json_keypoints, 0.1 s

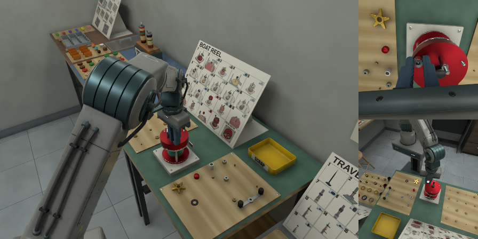R 446 406 123, 0 -1 -100, -35 94 0, 14. Camera 266 -257 731, 23 76 -61, 94 -33 -5
{"arm": {"points": [446.3, 407.0, 243.3, 451.8, 390.5, 123.3, 439.9, 422.2, 123.2]}}

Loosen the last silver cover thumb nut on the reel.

{"arm": {"points": [446.0, 406.2, 243.6, 447.0, 381.4, 123.7, 443.7, 430.0, 123.5]}}
